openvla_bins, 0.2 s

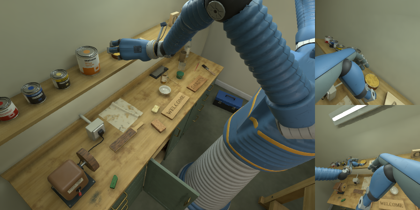R 279 -407 884, -48 88 6, -78 -46 42, 154, tips 26 -17 196, 37 167 199, 7 168 200, -22 168 194. L -189 -323 996, -40 -17 90, 92 -10 39, 108, tips 26 -8 198, 42 -141 200, 11 -142 200, -19 -64 106. Camera 2016, 12 -66 -74

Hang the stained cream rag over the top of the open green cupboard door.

129 128 127 128 128 128 255 128 128 128 128 128 128 128 128 128 128 128 128 153 156 118 116 135 135 180 128 128 128 128 128 128 128 128 128 128 128 128
